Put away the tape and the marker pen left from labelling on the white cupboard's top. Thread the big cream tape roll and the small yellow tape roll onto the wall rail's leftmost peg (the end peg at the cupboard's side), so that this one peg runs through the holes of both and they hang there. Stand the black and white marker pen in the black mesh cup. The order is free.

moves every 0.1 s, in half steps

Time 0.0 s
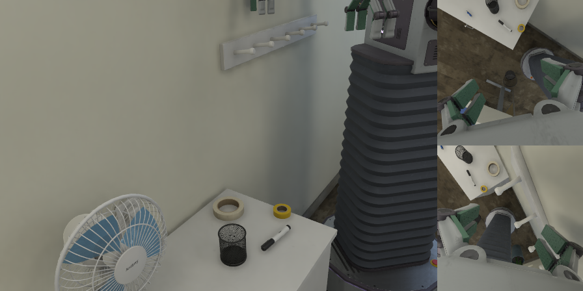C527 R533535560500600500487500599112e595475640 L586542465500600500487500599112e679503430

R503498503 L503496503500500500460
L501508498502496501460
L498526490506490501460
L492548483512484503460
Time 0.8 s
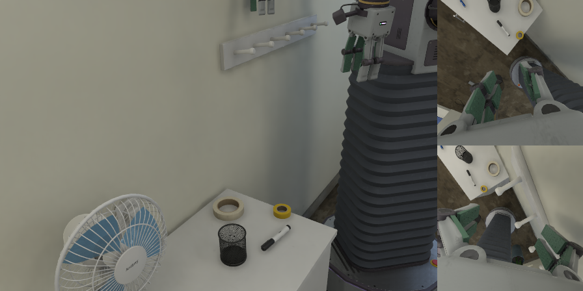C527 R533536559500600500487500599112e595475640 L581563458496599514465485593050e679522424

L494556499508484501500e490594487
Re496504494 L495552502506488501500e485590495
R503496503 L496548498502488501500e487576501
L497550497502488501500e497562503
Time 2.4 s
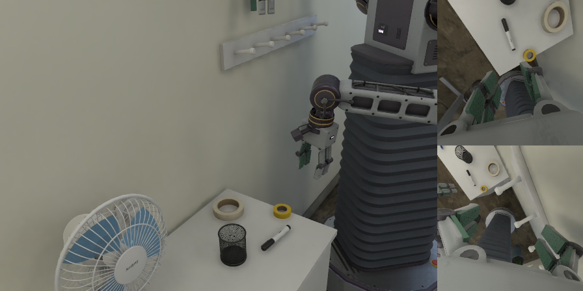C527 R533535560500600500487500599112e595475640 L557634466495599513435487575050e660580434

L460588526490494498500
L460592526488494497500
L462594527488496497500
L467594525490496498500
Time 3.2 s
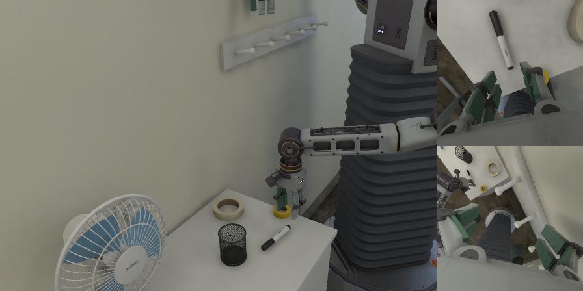C527 R533535560500600500487500599112e595475640 L544676474501600501430500571050e643598454

L500542504
L502520501
hold
L502496501497500501500
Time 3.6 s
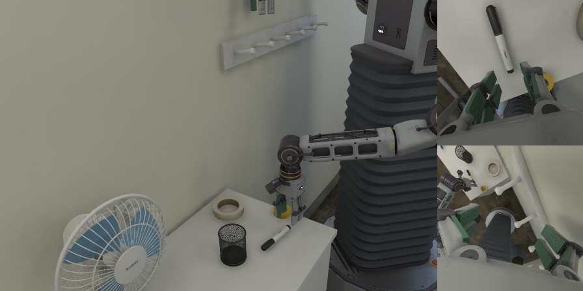C527 R533535560500600500487500599112e595475640 L544680474500600500429500571050e642600456

hold
hold
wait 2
L501494503
L503492503
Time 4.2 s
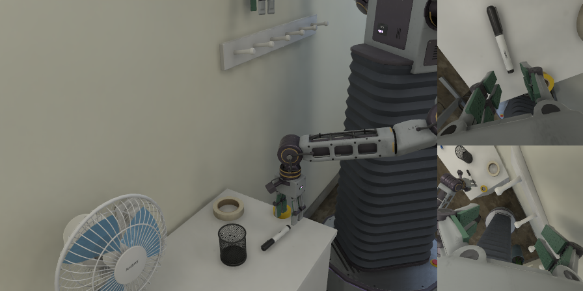C527 R533535560500600500487500599112e595475640 L544680474500600500429500571050e642600456

hold
hold
hold
L499510502
L497524501
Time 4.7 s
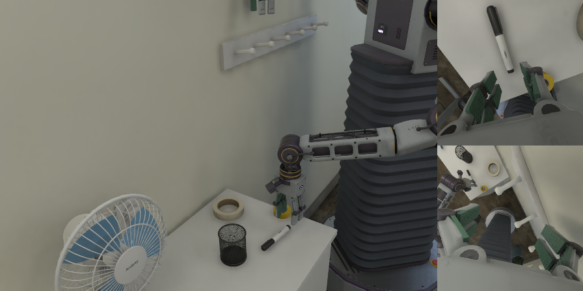C527 R533535560500600500487500599112e595475640 L544681474500600500429500571050e642600456

L497534501
L496538498
L500534500
L502524501
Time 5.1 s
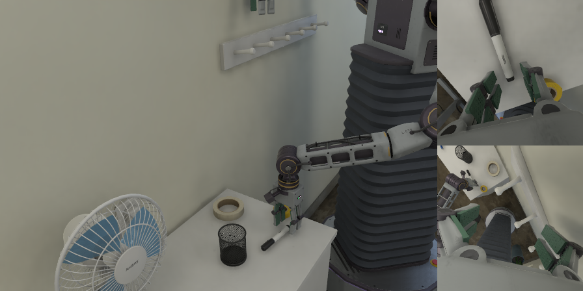C527 R533535560500600500487500599112e595475640 L543690474501600500429501571050e640602460

L502510501
hold
hold
L502496501500498500460
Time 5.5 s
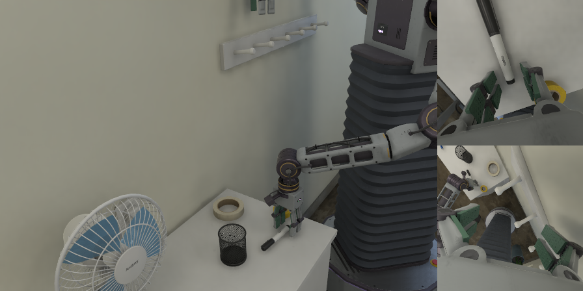C527 R533535560500600500487500599112e595475640 L543691473500600500429501571050e639602461

L504496502500498500460
L503496503500500500460
L501496503500500500462
hold
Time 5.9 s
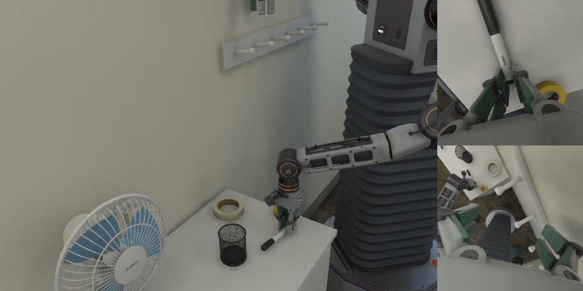C527 R533535560500600500487500599112e595475640 L543691474501600500429501570016e639603461

hold
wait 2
L501474503e496490489
L500448504501498503500e500486480
L496426500507490503500
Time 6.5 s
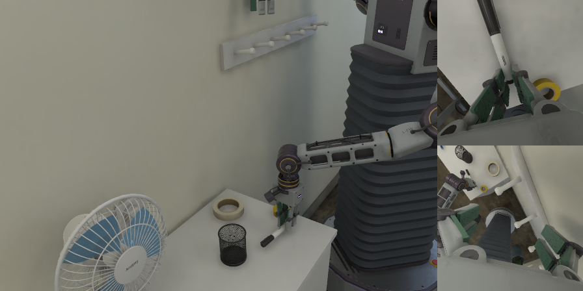C527 R533536560500600500487500599112e595475640 L543686474499600500428500570016e640601458

L489418495515482507500
L483430490518476508500
L478450490520472509500
L476458489522470510500
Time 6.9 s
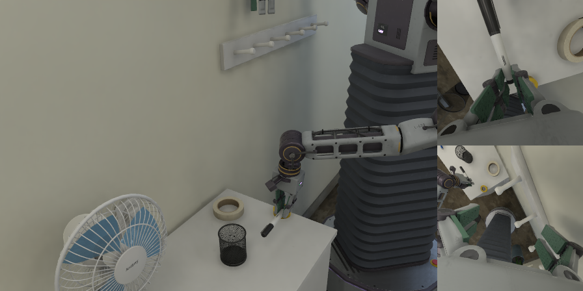C527 R533535560500600500487500599112e595475640 L539672472493599512418487555016e643599454

L478458490522470510500
L480458491521472512500
L479458493521472512500
L480458491519470511500
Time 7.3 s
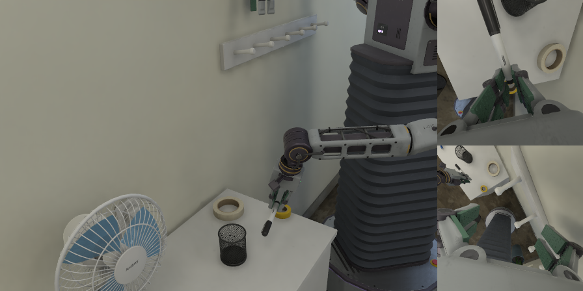C527 R533535560500600500487500599112e595475640 L534663470480595526409473532016e647599452

L481460489519470511500
L478460490521472512500
L477458492522472510500
L478456490520470509500
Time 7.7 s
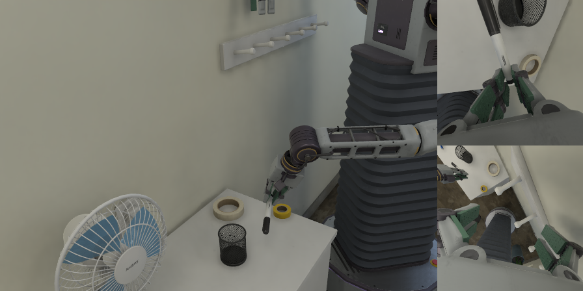C527 R533535560500600500487500599112e595475640 L529655467467588534408462506016e650600452

L481458489519470511500
L481458489521472512500
L480458491521472512500
L478464490519470511500
